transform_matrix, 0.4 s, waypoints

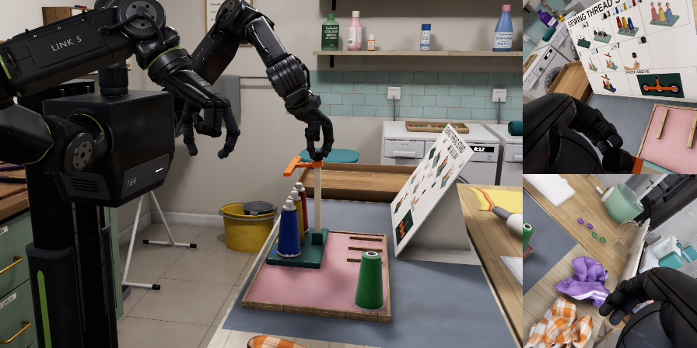R 438 -326 345, 1 -7 -100, 100 9 0, 34, tips 13 16 104, 20 63 106, 5 63 105, -8 34 55, -18 33 50. L 494 137 251, -1 -1 -100, -46 -89 1, 22, tips 13 -22 104, 20 -56 105, 5 -56 105, -8 -33 55, -18 -33 50. Base. Camera 766 -1007 500, -33 91 -25, 94 34 0
right matrix: -0.088 0.996 0.009 0.438 0.993 0.088 -0.074 -0.326 -0.075 0.002 -0.997 0.345; gripper: 0.034; thumb: 0.013 0.016 0.104; index: 0.020 0.063 0.106; middle: 0.005 0.063 0.105; ring: -0.008 0.034 0.055; little: -0.018 0.033 0.050
left matrix: 0.888 -0.460 -0.006 0.494 -0.460 -0.888 -0.008 0.137 -0.002 0.010 -1.000 0.251; gripper: 0.022; thumb: 0.013 -0.022 0.104; index: 0.020 -0.056 0.105; middle: 0.005 -0.056 0.105; ring: -0.008 -0.033 0.055; little: -0.018 -0.033 0.050
base: 0.000 0.000 0.000

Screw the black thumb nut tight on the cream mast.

right matrix: -0.088 0.996 0.009 0.438 0.993 0.089 -0.077 -0.324 -0.077 0.002 -0.997 0.346; index: 0.020 0.062 0.105; middle: 0.006 0.063 0.105
left matrix: 0.631 -0.776 -0.006 0.495 -0.776 -0.631 -0.002 0.138 -0.002 0.006 -1.000 0.251; gripper: 0.001; thumb: 0.015 -0.042 0.098; index: 0.019 -0.047 0.102; middle: 0.005 -0.046 0.101; ring: -0.008 -0.033 0.052; little: -0.017 -0.033 0.048
